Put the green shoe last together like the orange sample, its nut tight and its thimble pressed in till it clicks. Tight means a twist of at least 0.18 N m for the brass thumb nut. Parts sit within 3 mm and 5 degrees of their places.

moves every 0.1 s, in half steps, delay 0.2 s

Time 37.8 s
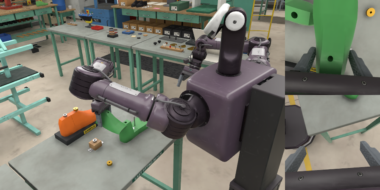C528 R562662564462587468436500577110e647594539 L455663492500600500463500407067e460574420

L574496551502412499500e529496560
L574498551502414499500e531504561
L569502546500418500500e535504560
L562510540499424498500e531512555
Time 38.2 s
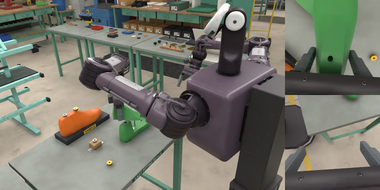C528 R562662564462587468436500577110e647594539 L472663504500600500529500404067e466573432

L544518529501442497500e521520542
L527522516502464499500
L510514505502484499500
hold
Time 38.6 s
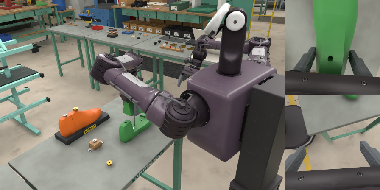C528 R562662565462587468436500577110e647594539 L485666514500600499575500434067e472575443

hold
L501496497
L501494497
L501482497
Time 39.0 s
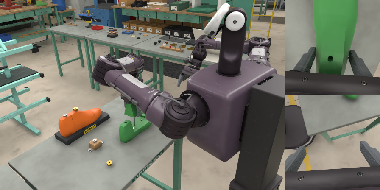C528 R562662564462587468436500577110e647594539 L486668514500600500580500440067e472576444

L498466494e508476497
L483450482e508458487
L467444471
L445460455
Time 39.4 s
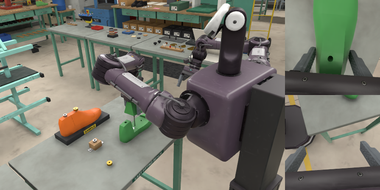C528 R562662565462587468436500577110e647594539 L486665515500600500580500439067e473574444

L427482440
L416494434
L415498432e474498443
L418496433e479496446
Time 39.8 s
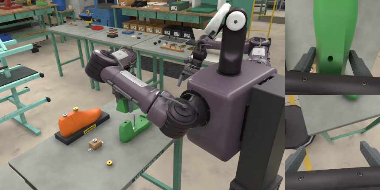C528 R562662564462587468436500577110e647594539 L475657506500600500579500439067e468568433

L418494433e480502448
L418496433e483504451
L418500433e486504454
L416498434e490506457
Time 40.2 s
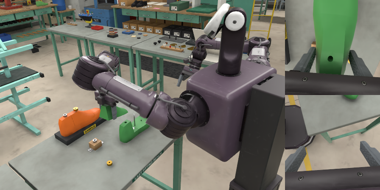C528 R562662564462587468436500577110e647594539 L456657491500600500579500439067e463568419

L416500434
L418514433
L418532433
L419554435
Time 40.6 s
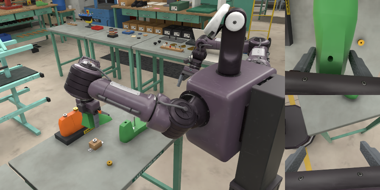C528 R562662564462587468436500577110e647595539 L440657479501600500579500439067e460569408

L419568435e481552487
L418576433e480562492
L419576435e484564497
L422572438e488562508
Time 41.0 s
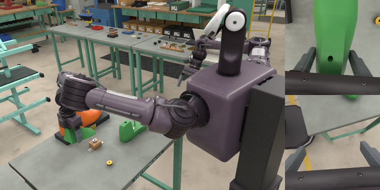C528 R562662564462587468436500577110e647595539 L419669463501600500579499439067e457577402

L429568442e492560520
L447550457e494550519
L470530474e498538520
L488510489
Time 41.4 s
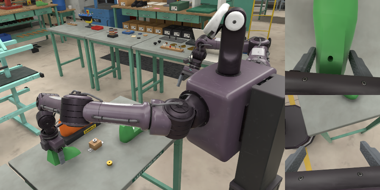C528 R562662564462587468436500577110e647594539 L401686449501600500580499439067e454591402

hold
hold
L504496501
hold
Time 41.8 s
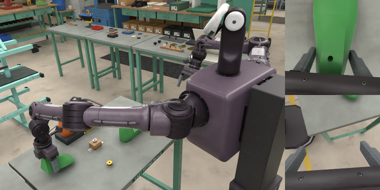C528 R562662564462587468436500577110e647594539 L396690445500600500580500439067e453595403

L504500499
L504502499
L504504499
L504504499
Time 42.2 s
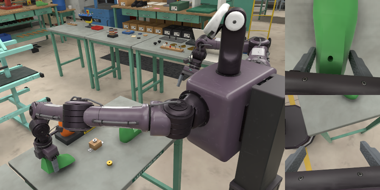C528 R562662564462587468436500577110e647594539 L396691445500600500580500439067e453596404

L504504499
L502502499
L502502499
L504504499
